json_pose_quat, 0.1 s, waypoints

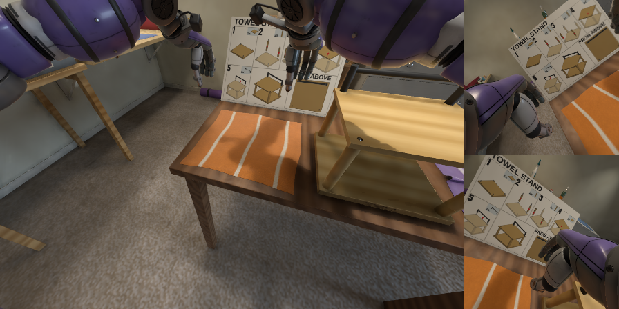R 712 12 164, 13 -3 -99, 96 -23 14, 47, tips 15 16 124, 21 78 126, 4 78 125, -12 79 121. L 693 266 150, 11 -1 -99, -99 7 -11, 46, tips 15 -16 124, 21 -78 125, 4 -78 125, -12 -78 122. Base. Head 18 45. Camera 220 25 343, 67 22 -71, 31 -95 0
{"right": {"position": [0.712, 0.012, 0.164], "rotation": [0.054, 0.783, 0.619, 0.043], "gripper": 0.047, "thumb": [0.015, 0.016, 0.124], "index": [0.021, 0.078, 0.126], "middle": [0.004, 0.078, 0.125], "ring": [-0.012, 0.079, 0.121]}, "left": {"position": [0.693, 0.266, 0.150], "rotation": [0.037, -0.681, 0.731, -0.040], "gripper": 0.046, "thumb": [0.015, -0.016, 0.124], "index": [0.021, -0.078, 0.125], "middle": [0.004, -0.078, 0.125], "ring": [-0.012, -0.078, 0.122]}, "base": [0.000, 0.000, 0.000], "head": [0.316, 0.787]}

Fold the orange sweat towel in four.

{"right": {"position": [0.723, -0.002, 0.131], "rotation": [0.036, 0.788, 0.614, 0.029], "thumb": [0.016, 0.016, 0.124], "middle": [0.004, 0.077, 0.125]}, "left": {"position": [0.714, 0.250, 0.123], "rotation": [0.027, -0.691, 0.722, -0.028], "index": [0.021, -0.077, 0.125]}, "head": [0.304, 0.783]}
